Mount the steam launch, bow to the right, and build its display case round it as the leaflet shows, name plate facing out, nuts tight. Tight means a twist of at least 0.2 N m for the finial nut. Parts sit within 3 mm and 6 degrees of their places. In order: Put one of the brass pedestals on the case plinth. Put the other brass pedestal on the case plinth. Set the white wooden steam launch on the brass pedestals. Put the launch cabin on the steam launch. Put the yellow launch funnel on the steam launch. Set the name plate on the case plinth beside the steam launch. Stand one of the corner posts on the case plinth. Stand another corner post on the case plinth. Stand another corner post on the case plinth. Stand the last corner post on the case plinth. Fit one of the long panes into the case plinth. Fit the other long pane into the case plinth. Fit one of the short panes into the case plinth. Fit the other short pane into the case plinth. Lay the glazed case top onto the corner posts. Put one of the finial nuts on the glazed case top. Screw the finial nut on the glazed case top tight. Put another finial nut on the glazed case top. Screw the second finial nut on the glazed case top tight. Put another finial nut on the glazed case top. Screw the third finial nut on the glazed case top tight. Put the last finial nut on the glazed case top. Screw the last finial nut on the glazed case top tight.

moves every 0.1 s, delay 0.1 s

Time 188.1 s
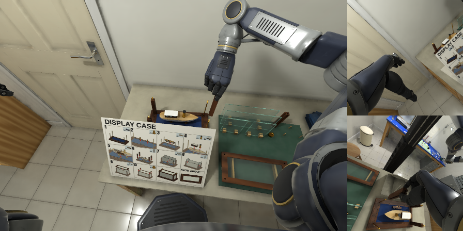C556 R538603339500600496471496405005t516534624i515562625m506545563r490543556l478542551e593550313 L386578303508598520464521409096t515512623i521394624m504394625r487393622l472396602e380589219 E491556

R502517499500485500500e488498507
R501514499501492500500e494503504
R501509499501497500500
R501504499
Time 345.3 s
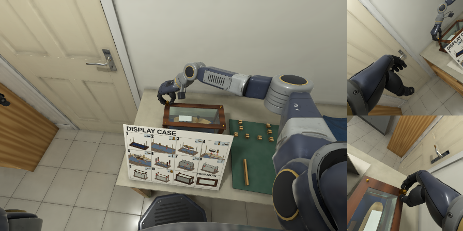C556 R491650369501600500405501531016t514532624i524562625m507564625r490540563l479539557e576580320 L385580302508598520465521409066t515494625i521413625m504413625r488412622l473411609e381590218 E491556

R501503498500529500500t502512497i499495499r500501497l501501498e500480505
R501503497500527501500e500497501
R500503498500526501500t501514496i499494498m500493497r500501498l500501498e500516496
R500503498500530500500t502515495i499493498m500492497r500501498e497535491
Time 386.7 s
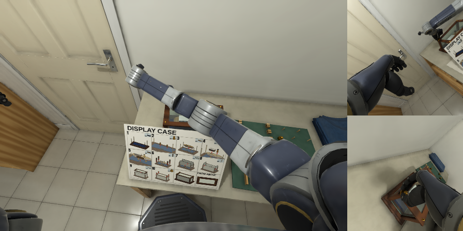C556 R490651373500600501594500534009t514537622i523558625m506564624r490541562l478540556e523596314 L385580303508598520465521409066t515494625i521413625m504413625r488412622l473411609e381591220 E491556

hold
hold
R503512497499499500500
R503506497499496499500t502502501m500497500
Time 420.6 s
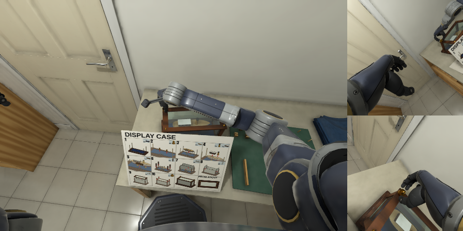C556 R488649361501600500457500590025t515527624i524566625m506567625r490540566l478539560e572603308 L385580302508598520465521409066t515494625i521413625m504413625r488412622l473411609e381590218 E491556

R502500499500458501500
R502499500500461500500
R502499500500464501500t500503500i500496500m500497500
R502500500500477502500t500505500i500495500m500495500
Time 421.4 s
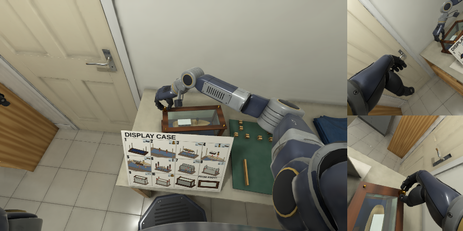C556 R488650360500600500403500526014t515532624i524561626m506561625r490540566l478539560e577595312 L385580302508598519465521409066t515494625i521413625m504413625r488412622l473411609e381590217 E491556

R502512499500506500500e500503498
R502514499499509500500i500498499r500501498l500501498e501503497
R502517499499512499500r500501498
R502515499499521499500l500500499
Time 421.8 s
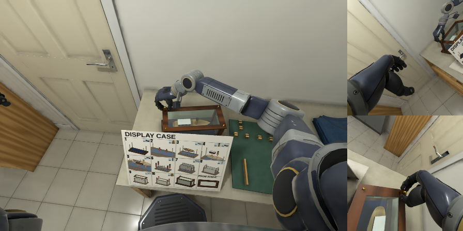C556 R488652362499600501406499534016t515530624i524560625m506563625r490540564l479540558e578596312 L385580303508598520465521409066t515494625i521413625m504413625r488412622l473411609e381591219 E491556

R502512499499531499500t501508498i499498500m500496499
R502512499499535500500t502510498i499497500r500500499l501500499
R502512500499536500500t503511497m500494499l501500499
R501512500499537500500t502511497i499496498r500500499
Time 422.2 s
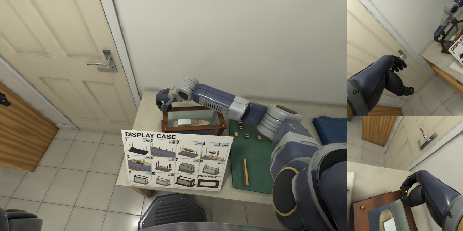C556 R488653362500600501427500568012t514533624i524559625m506562625r490541563l478540557e577600310 L385580303508598520465521409066t515494625i521413625m504413625r488412622l473411609e381591219 E491556

R500511499500537500500t502512497i499496498m500493498r500500499l500500499e478519493
R500510499500537500500t503512497i498495498e474515497
R500510499500537500500t504513496i498494498r500500499e470512500
R500510499501538499500t504514496m500495499l501501499e467508502
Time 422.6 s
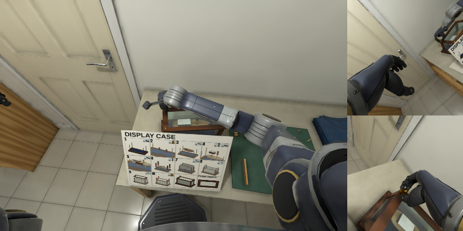C556 R487653362499600499473501596010t512534623i525559624m506559624r490541561l478540556e568607307 L384580303508598520465521409066t515494625i521413625m504413625r488412622l473411609e381590219 E491556

R500510499501536499500t506515495i498496499m500494498r500501499e466504503
R501510499500524499500t507516495i498496499m500493498r500501498l501500499
Rt508517495l501500499
R501510499500503500500t508518494i499495498m500492497l500500499
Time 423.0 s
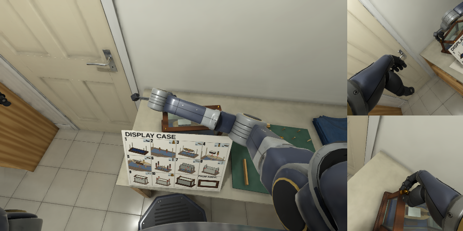C556 R487653362500600500519500598007t509535623i523555623m506560624r490542560l479540555e557608309 L385580303508598520465521409066t515494625i521413625m504413625r488412622l473411609e381591219 E491556

Rt508519493i499494498m500491497r499500499l500501499
Rt508520493r499501498l500501498
Rt508521492i498494498m500490496
R501508499500500500500t508521492r500501498
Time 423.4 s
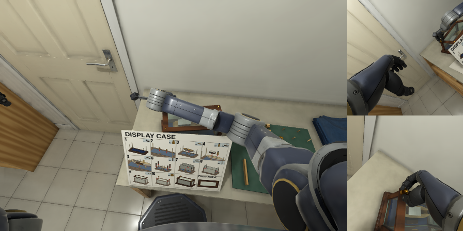C556 R487653362500600500521500598006t509536623i524554623m506560624r490542558l478541553e556608309 L385580303508598520465521409066t515494625i521413625m504413625r488412622l473411609e381591219 E491556

R501503499500498500500t508520493i498494498m500490497l501500499
R502497499500496500500t507514496i499497499m500493498r500500501l501500500
R502491499500495500500t503504499i500499500m500498499r500499502l501499501
R501488499500496500500t501496501i500504501m500503500r500499503l501499503
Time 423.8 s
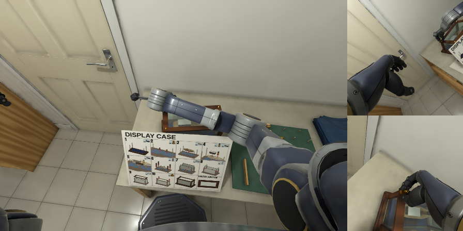C556 R488653361500600500517500599007t511536623i524556624m506560625r490543557l478541552e558608308 L385580303508598519465521409066t515494625i521413625m504413625r488412622l473411609e381590218 E491556

R501488499501498500500t500493500i500506500m500506499l500499502
Rr500500502
Rt501496500i500505500m500503500r500500502l500500502
Rt502498501i500503501m501500501r500498503l501499504
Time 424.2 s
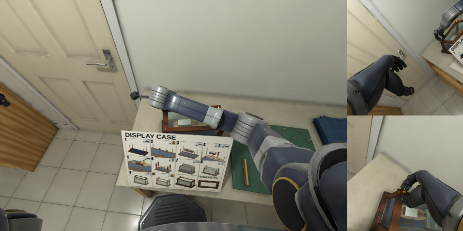C556 R488649361501600500513500599019t511530623i524562624m506566624r490542560l478540554e559607309 L385580302508598520465521409066t515494625i521413625m504413625r488412622l473411609e381590218 E491556

Rt503498501i500503501m501500501r500498503l501499504
R501500500r500499503
R501499500500489501500l500500502
R501498499500470501500r500500502e527498497
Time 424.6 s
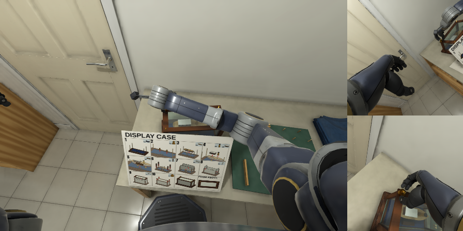C556 R488650361501600500513500599024t514527624i524566625m506567625r490540564l479539558e559607308 L385580302508598519465521409066t515494625i521413625m504413625r488412622l473411609e381590217 E491556

R502499498500458500500
R503499499500454500500e535489497
R502499499500454501500
R502499499500456501500
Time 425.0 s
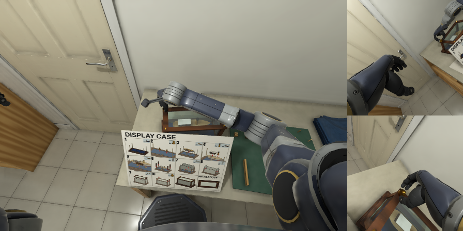C556 R488649361501600500458501591024t515527624i524566625m507567625r490540566l478539560e572605307 L385580302508598520465521409066t515494625i521413625m504413625r488412622l473411609e381590218 E491556

R502500499500458501500
R502500499500460501500
R502500499500463501500t500503500i500497500m500496500
R501500499500476501500t500504500i500495500m500495500
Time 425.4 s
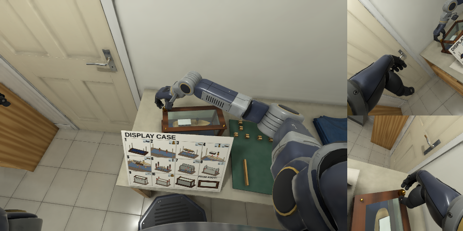C556 R488649361501600500412501547024t515527624i524566625m507567625r490540566l478539560e578598310 L385580302508598519465521409066t515494625i521413625m504413625r488412622l473411609e381590217 E491556

R501501499t500504500i500495500m500495500
R501505499t500504500i500496500m500496500
R501508499t500503500m500499500
R501509498500502500500t501505499i499497499m500497499
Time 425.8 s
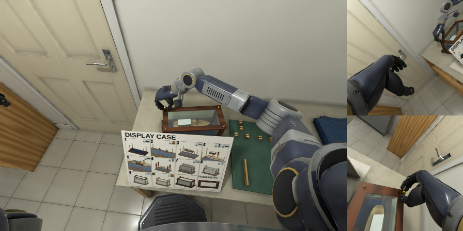C556 R488650361500600500404500527015t515531624i524561625m507561626r490540566l478539560e577597311 L385580302508598519465521409066t515494625i521413625m504413625r488412622l473411609e381590217 E491556

R501512498499505500500t501506498m500497498r500501498l501500498e500502499
R501515499499508499500
R502517499499512499500r500500498l500500498
R502513500499521500500m499495499
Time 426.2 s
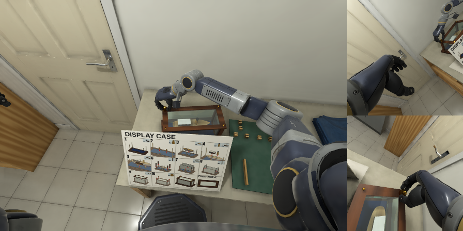C556 R488652362500600501406500534016t516530624i524560625m507563625r490541564l479539558e577597312 L385580303508598520465521409066t515494625i521413625m504413625r488412622l473411609e381591219 E491556

R503511499499531499500t500508498i500498499r500500498l500501499
R502511499499536500500t501509498i500497499m500495499l501501499
R502511500499537501500t503511498
R500511499500537501500t502510498i499497499m500494498l501500499
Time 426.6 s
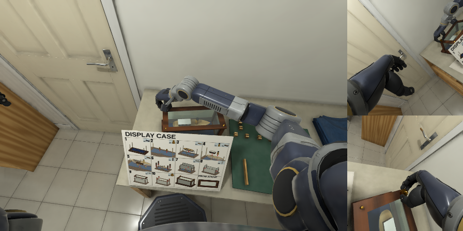C556 R488653362501600500427500569013t514532623i524558624m506562624r490541562l478540557e577601309 L385580303508598520465521409066t515494625i521413625m504413625r488412622l473411609e381590219 E491556

R499510499500537500500t503510498i498496499m500495499r500501499
R499509499500537499500t503511497m500495499l500500499e474514498
R499509499501537499500t504512496i498494498m500494498l500500499e471509501
R500510499501537499500t504514496i497494498m500494498r499500499e468507502
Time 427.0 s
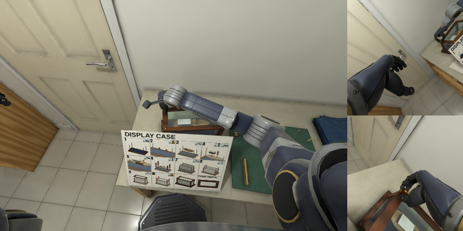C556 R487653362500600499473501596010t512533623i525558625m506559624r491541561l479540556e568608307 L384580303508598520465521409066t515494625i521413625m504413625r488412622l473411609e381590219 E491556

R500510498500536499500t506516495i498495499m500493498l501500499e467504503
R500509498500524500500t507517495r500500498e477502502
R500509498500510500500t508518495i499495499m500492498l501501499
Rt507519494m499491497l500501499
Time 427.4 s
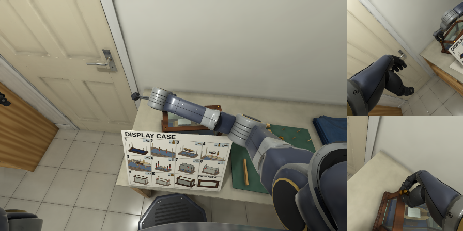C556 R488653362500600500519500598008t510534623i523555623m506558624r490541560l478540555e557609308 L385580303508598520465521409066t515494625i521413625m504413625r488412622l473411609e381590219 E491556

Rt507521493i499494498r500501499l500501498
Rt508522493m500490496r499501498
R501506498500500500500t507519494i499496499m500492497l500500498
R501500498500497500500t507516495i499497499r500501498
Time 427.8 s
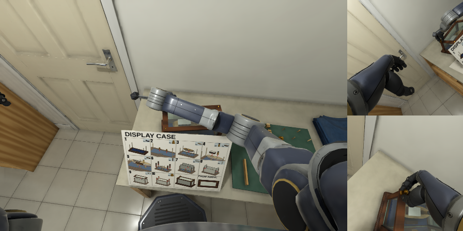C556 R487653362500600500520500598006t509534623i523553623m506558624r490542558l478541553e556609308 L385580303508598520465521409066t515494625i521413625m504413625r488412622l473411609e381590219 E491556

R501494498500496500500t507514496i499498499m500494498r500500499
R500489499501496500500t506505498i499503500m501499499r500499503l501499503
R500488499501497500500t504496501i500508501m501505500r500497507l502498506
R500489500502498501500t502492501i500509501m500506499r500499504l501499504
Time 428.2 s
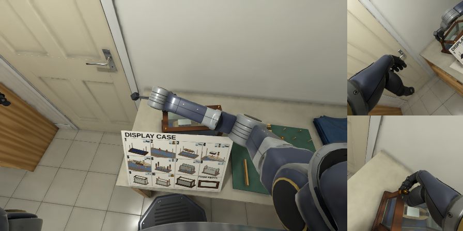C556 R488652361501600499514501599010t513535623i524558625m506561626r490542558l478541552e558609307 L385580302508598519465521409066t515494625i521413625m504413625r488412622l473411609e381590217 E491556

R500495498t501491501i500508501m500506500r500500502
Rt500495500r500500502l500500502
Ri500501500m500501500
Rr500500502
